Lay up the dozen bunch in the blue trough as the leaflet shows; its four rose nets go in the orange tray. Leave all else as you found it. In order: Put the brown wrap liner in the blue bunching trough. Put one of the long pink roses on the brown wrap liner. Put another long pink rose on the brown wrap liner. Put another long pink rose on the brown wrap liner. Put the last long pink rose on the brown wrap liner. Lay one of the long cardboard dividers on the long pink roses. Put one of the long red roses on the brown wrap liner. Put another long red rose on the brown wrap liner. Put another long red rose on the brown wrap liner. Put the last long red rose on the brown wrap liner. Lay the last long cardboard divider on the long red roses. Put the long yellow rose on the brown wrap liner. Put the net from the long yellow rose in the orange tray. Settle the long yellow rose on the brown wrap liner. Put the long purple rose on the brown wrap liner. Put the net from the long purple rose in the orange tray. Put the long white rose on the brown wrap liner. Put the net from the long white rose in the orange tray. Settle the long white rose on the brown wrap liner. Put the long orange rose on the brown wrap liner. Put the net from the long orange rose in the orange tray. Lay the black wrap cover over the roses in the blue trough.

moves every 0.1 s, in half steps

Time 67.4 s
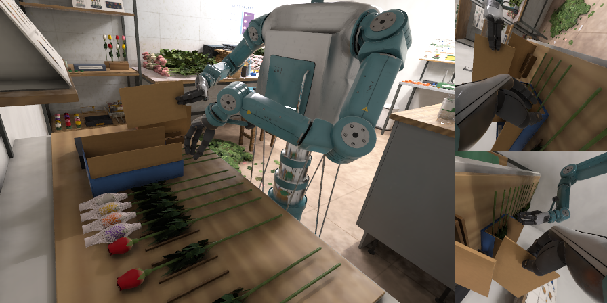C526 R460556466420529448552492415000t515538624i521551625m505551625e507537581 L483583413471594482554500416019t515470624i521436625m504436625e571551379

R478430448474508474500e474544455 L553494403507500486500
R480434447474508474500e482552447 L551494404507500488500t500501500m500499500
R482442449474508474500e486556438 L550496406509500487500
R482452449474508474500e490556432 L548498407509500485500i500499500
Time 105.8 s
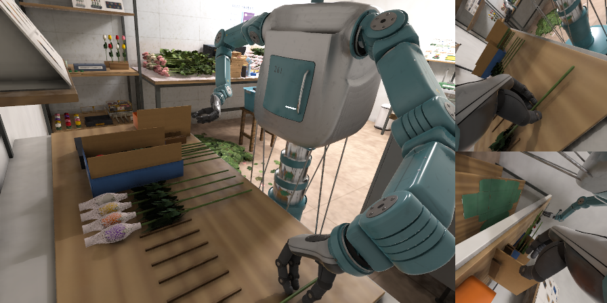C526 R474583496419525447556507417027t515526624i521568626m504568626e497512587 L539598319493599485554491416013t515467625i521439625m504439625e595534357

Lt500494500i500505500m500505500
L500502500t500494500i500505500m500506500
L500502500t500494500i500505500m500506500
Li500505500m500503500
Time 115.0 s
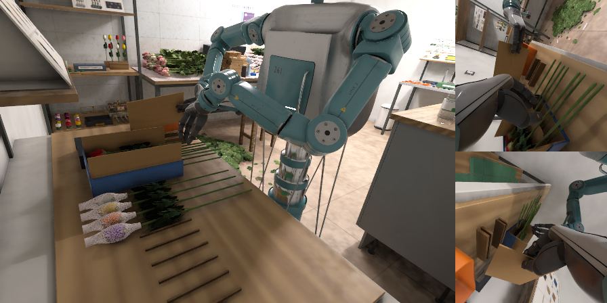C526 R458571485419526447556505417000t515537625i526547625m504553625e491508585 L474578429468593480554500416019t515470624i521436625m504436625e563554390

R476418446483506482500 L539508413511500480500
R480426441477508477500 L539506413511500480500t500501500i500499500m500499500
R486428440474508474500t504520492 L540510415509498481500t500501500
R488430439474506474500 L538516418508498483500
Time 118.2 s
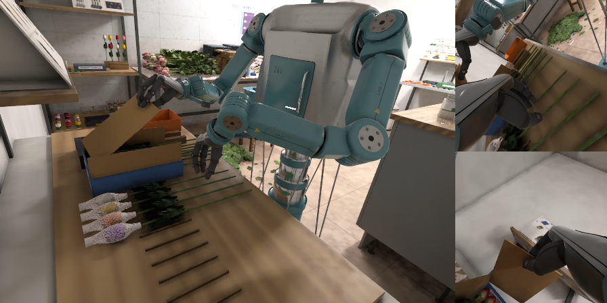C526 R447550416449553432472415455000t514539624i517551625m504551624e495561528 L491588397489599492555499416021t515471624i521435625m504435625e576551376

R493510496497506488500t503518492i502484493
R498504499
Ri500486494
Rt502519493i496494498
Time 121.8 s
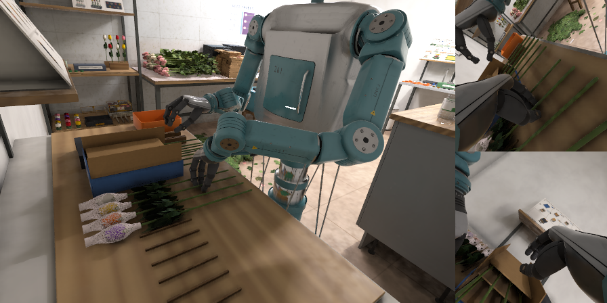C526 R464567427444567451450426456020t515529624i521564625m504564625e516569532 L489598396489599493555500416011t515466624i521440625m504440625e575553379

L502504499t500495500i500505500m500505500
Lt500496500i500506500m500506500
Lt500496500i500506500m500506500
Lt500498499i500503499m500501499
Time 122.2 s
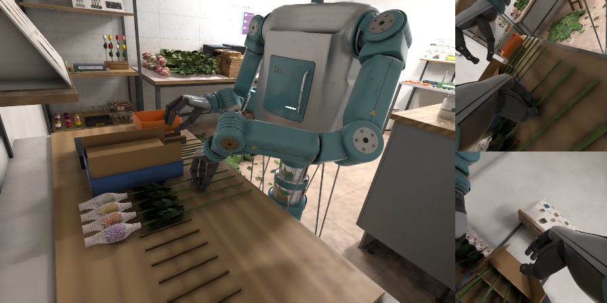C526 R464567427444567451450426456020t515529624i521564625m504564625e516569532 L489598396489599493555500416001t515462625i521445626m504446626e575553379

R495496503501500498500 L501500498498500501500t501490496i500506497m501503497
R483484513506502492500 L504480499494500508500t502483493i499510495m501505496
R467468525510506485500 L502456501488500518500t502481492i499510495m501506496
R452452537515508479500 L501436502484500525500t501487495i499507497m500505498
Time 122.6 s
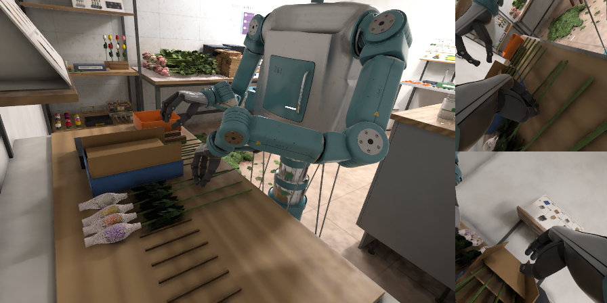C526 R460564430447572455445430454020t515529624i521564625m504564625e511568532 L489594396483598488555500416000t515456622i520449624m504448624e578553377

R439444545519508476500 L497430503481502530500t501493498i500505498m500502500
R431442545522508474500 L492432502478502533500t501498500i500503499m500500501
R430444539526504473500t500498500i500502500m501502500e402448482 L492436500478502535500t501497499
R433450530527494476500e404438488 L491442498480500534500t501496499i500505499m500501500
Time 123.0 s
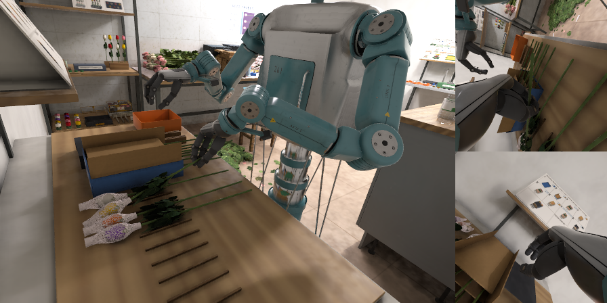C526 R447553439460586470431450447020t515529624i521565625m504565625e492559530 L487579396460588474554499416000t515456623i521447625m504449625e584553375

R438460523528484480500t500497500i500503500m500503500 L493446498480500534500i500505498
R446468514527478485500m500502500 L496448501478502535500m500501499
R454474506524474488500t500497500i500503500m500503500 L503446512480502534500t501494498i499505498m500501499
R459478501522472490500 L509442533481500532500
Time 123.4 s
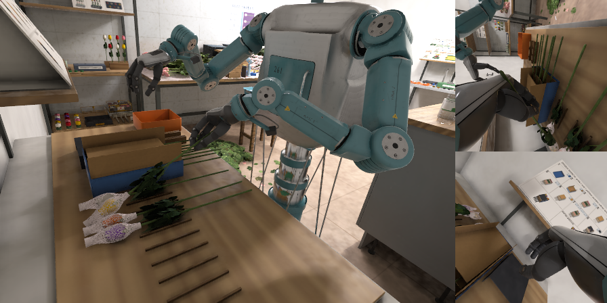C526 R436546443472594482434468432026t515526624i521567625m504568625e477546528 L486568395442573463554499416000t515457623i521448625m504449624e590554375

R462482498520472491500t500497500i500503500m500503500 L511438551484504527500
R465486495520470491500t500497500i500503500m500503500 L511442559489516520500
R467488494521470492500t500497500i500503500m500503500 L512450555493528512500
R471490491519470495500t500497500i500503500m500503500 L511464543498536507500
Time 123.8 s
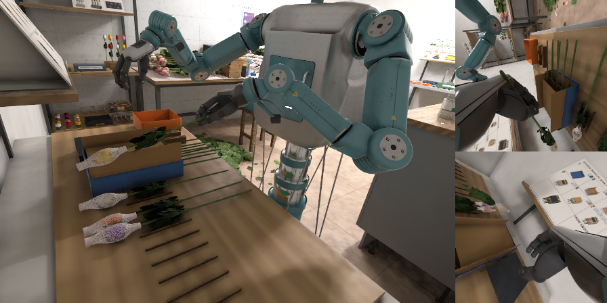C526 R428542443482598494452486413033t515523624i521571625m504572625e469536524 L488554407426557463544499410000t515456623i521447625m504449624e590555375

R473492493517472495500t500497500i500503500m500503500 L513476532499540504500t501493498i500506498m500502500
R477494492513474494500t500497500 L512484524501540502500t502491497i500508497m500503499
R481494492511478495500i500502500m500502500 L511486520501540502500t502489496i499509497
R486496495508486498500t500498500 L511488518501540502500t502488495i499510496m500504498e497470472
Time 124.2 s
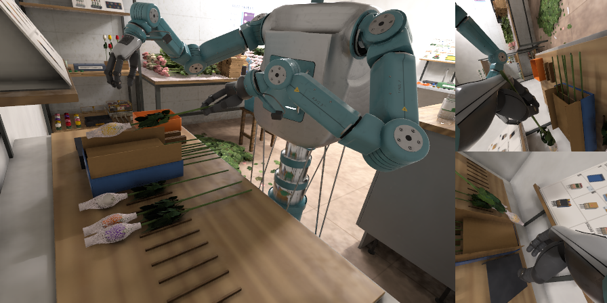C526 R423541441486599502469497405040t515520624i522574625m504575625e465528518 L490550414418555486517500401000t515456623i522448625m504449625e590547367

R491498498506492500500 L511488518501542502500t502486494i498511495e492476479
L511486518501542502500t503485493i499512494m501505497
L509486518501538502500t502489495i499509496m501503498
L508490516500534500500t502494498i500506498m500502499
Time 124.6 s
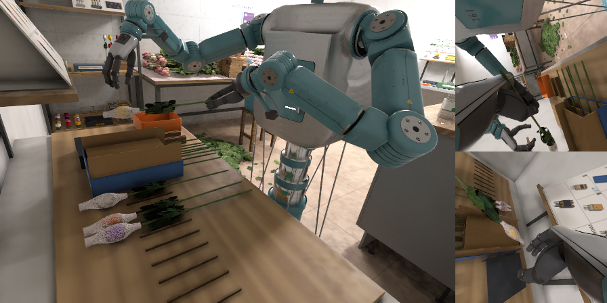C526 R422541441486599504473500404041t515519624i522575625m504575625e464527517 L492547418416554508491500400000t514455623i521448625m504450624e588543364

L507492513500528500500t502495499i499505499
L504492509501520502500i499505498
L503496505501512502500
L501498504500506500500i499506498
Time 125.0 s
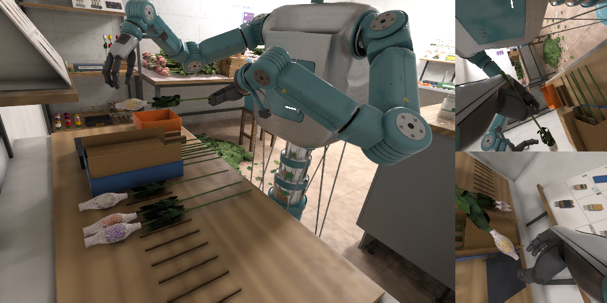C526 R422541441486599504473500404041t515519624i522575625m504575625e464527517 L493545421418553523473500404000t515456624i521448625m504449624e585542363

hold
L500500500
hold
hold
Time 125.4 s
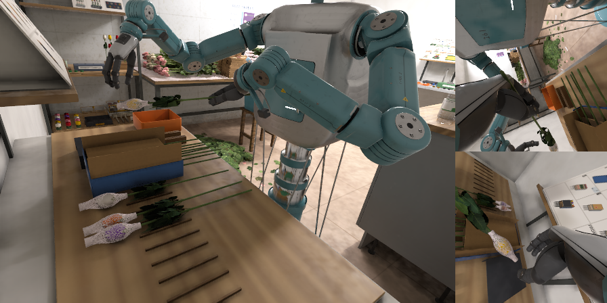C526 R422541441486599504473500404041t515519624i522575625m504575625e464527517 L493545422419553524471499404000t515456624i521448626m504449624e584541363

R503520487499496498500
R504540474499492498500t500502500i500498500m500498500
R505558472500490500500t501505500i499497500m500499500
R507562480500492500500t500503500i500498500m500498500
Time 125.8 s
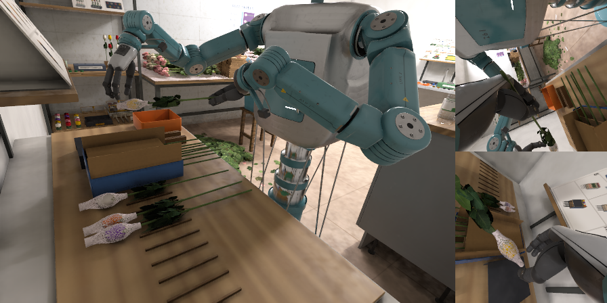C526 R423550436486599503478500402037t515521624i521573625m504574625e466529515 L493546421419553524471500404000t515456624i521448626m504449624e585541363

R510552489t500502500i500498500
R507532496t500505499i500496499m500497499
R504516499t500501500i500499500m500499500
Rt500499500m500499500
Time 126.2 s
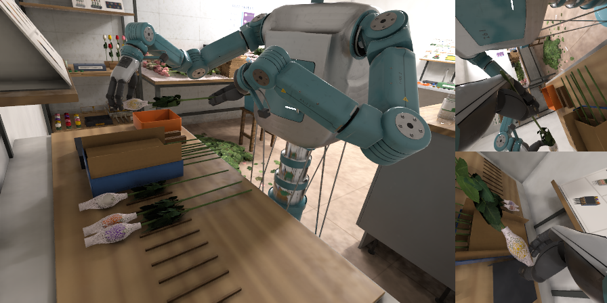C526 R424556435487599503479500402031t515524624i521570625m504572625e468533515 L493545422419553524471499404000t515456624i521448626m504449624e585541363

hold
Rt500502500i500498500m500498500
Rt500504500i500495500m500495500
hold
Rt500504500i500495500m500495500
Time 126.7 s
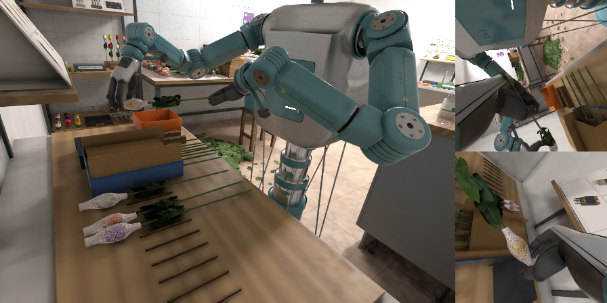C526 R424556435487599503479500402026t515526624i521567625m504568625e468533515 L493545422419553524471499404000t515456624i521448626m504449624e585541363

Rt500504500i500495500m500495500
Ri500495500m500495500
Rt500504500i500495500m500495500
Rt500499500i500500499m500495500
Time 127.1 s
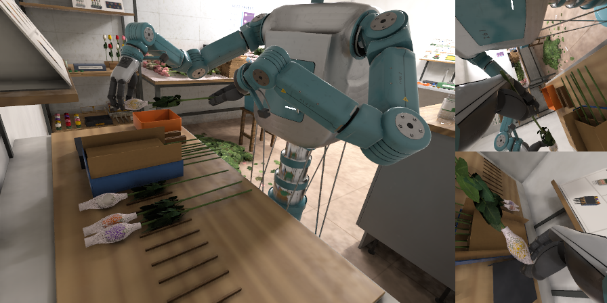C526 R424556435487599503479500402019t515528624i521563626m504562625e468533515 L493545422419553524471500404000t515456624i521448626m504449624e585541363

Rm500495500
Rt500503499i500497499m500500499
Rt500509498i500494499m500500499
Rt501513497i499492499m500499499
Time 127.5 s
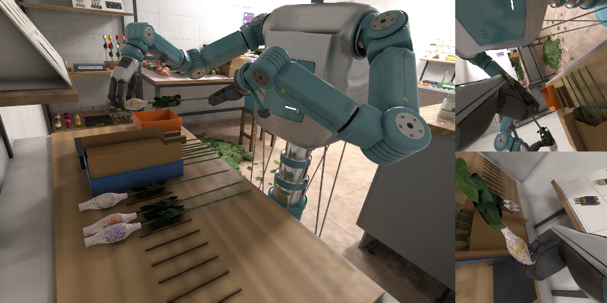C526 R424556435487599503479500402018t515528624i521562625m504561625e468533515 L493545422419553524471500404000t515456624i521448626m504449624e585541363

Ri499492498
Rm500497499
R500508500
R500514500
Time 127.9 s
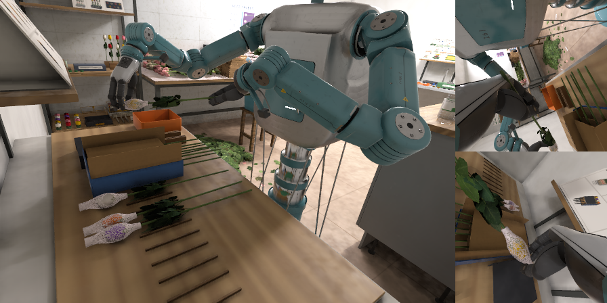C526 R424556435487599503479500402017t515529624i521562625m504561625e468533515 L493545422419553524471500404000t515456624i521448626m504449624e585541363

R502516499 Lt501493497
R500514500
R486508504
R469502508 Lt502493498
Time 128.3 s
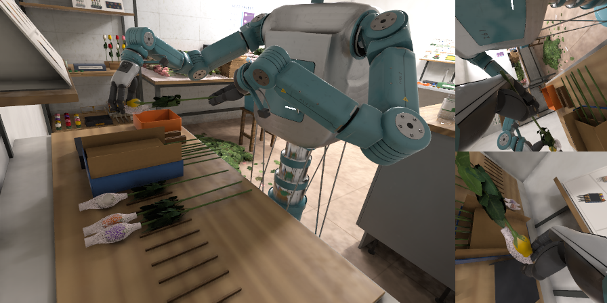C526 R424559435486599503479500402017t515529624i521562625m504561625e468534515 L493545422419553524471499404000t514456623i521448626m504449624e584541363

R450498513
R438496516
R436502515
R440506514
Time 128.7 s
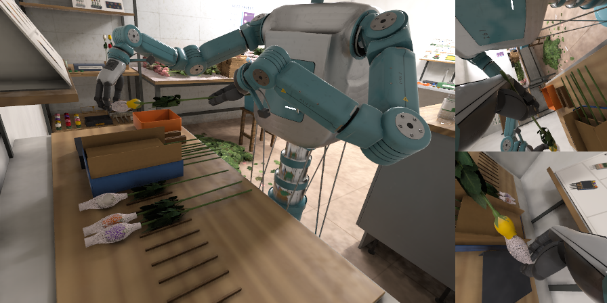C526 R413559438487599503479500402017t515529624i521562625m504561625e466529512 L493545422419553524471499404000t514456624i521448626m504449625e585541363

R453508510
R469504506
R485502504
hold
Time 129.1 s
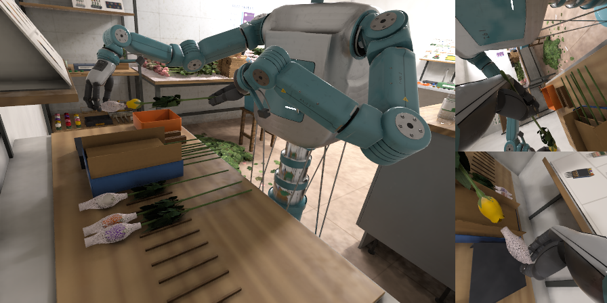C526 R404560440487599503479500402017t515529624i521562625m504561625e465525509 L493545422419553524471499404000t514456624i521448626m504449625e585541363

R500500500
hold
R501500502
R503504520502506501500 L494502502500492500500
R509508543503516503500 L487506506500482500500
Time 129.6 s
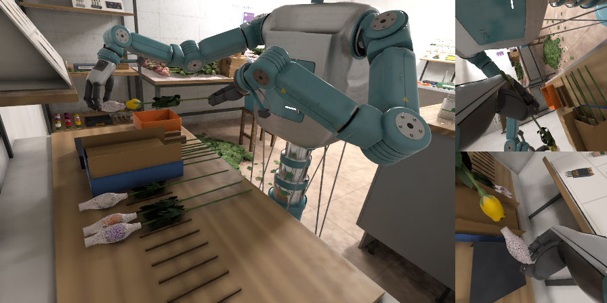C526 R404560441486599504477501403017t515529624i521562625m504561625e465526511 L493546421419553522473500404000t514456624i521448626m504449625e585542364

R517512566503524505500 L482512509499472498500
R522514583504528507500 L478512510499466498500
R524514591506532509500 L473512509500462500500
R523516593506534509500 L473512509500462500500t502492497i499507497m501503499
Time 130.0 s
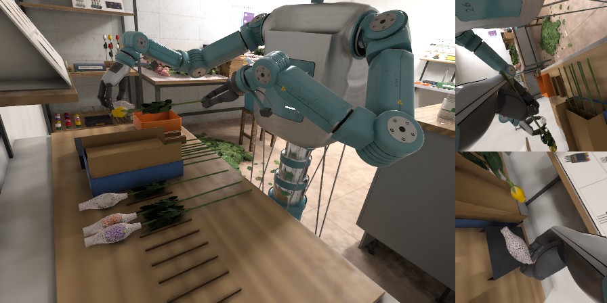C526 R408563458482598510458502409017t515529624i521562625m504561625e468535529 L488548422416555503497499400000t514456624i521448626m504449625e584545366

R523518595506534507500 L473512509500462500500t502490497i499508497
R524518597506534507500 L473512509499460498500t502488495i499510496m501504498
R525518597506534509500 L473512507499460498500t502486495i499511496m500505498
R525516595506534509500 L473512507500460500500t503485494i499512495
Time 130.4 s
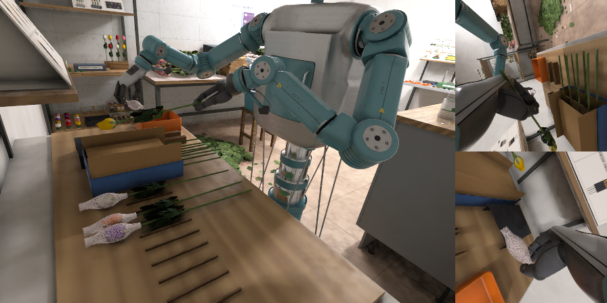C526 R412567479479596519436501423017t515529624i521562625m504561625e475538547 L482551423420556479525500403000t514456624i521448626m504450625e579552375

R524518593506534507500 L474512505500466500500t503483493i499513494m500506497
R524524591506532507500 L478510504500472500500
R522538585506528507500 L485508504499478498500t503485494i500511495
R518554578505522505500i500491497m500498499 L491504504499486498500t503487495i500510496m501504498
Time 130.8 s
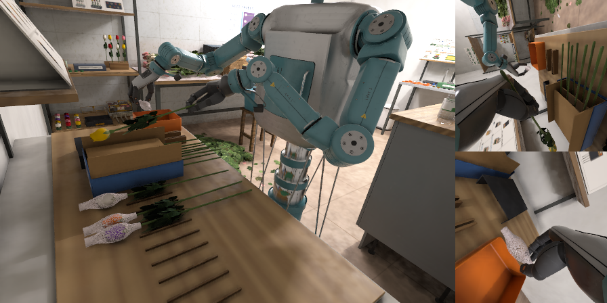C526 R417572499479594527420500440017t515529624i521562625m504561625e483537562 L478553424426556463545500411000t514455624i520449625m504450625e575557385

R512570563 L495502503500494500500t503493498i500506498m501502499
R507580544502504501500 L498502501
R505576526
R503564512
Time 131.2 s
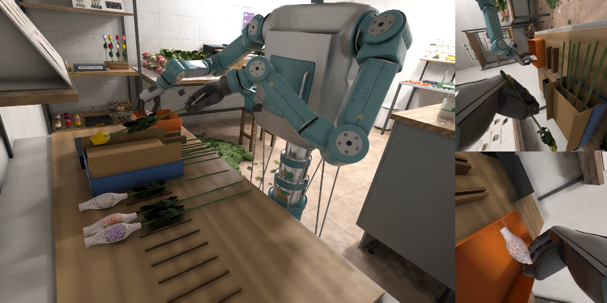C526 R419586509480593530417500444017t515529624i521561625m504561625e490539568 L477553424427556461547500412000t515456624i521448626m505450625e574558387

R499548504
R500534500
R499518498
hold
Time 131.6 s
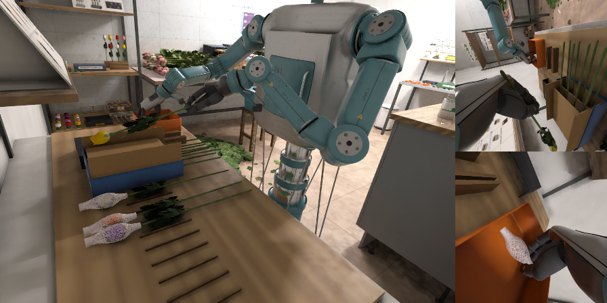C526 R419595510480593530417500444017t515529624i521561625m504561625e492542567 L477553424427556461547500412000t515456624i521448626m505450625e574558387

hold
hold
R500500500t501505499i500496499m500499500 L500520494
R500502500t499500500i500499500m500499500 L499542490
